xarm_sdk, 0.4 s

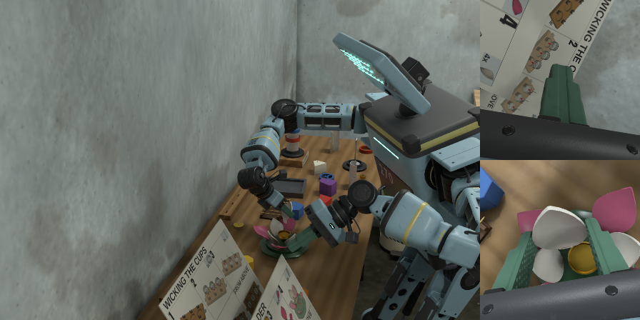R 392 -208 130, -61 -19 -77, -31 95 2, 51. L 531 333 341, 82 -7 -57, 57 -4 82, 0. Base. Camera 888 1476 1096, -18 -90 -40, -98 21 -2
right.set_servo_cartesian([391.9, -208.1, 130.3, 178.8, -39.7, -161.2])
right.set_gripper_position(396)
left.set_servo_cartesian([531.3, 332.9, 341.2, 124.5, 0.4, 85.1])
left.set_gripper_position(0)
base.move(0.0, 0.0, 0.0)

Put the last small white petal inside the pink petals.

right.set_servo_cartesian([390.7, -209.3, 123.3, 179.0, -39.2, -161.3])
right.set_gripper_position(321)
left.set_servo_cartesian([531.0, 332.8, 341.1, 124.5, 0.4, 85.1])
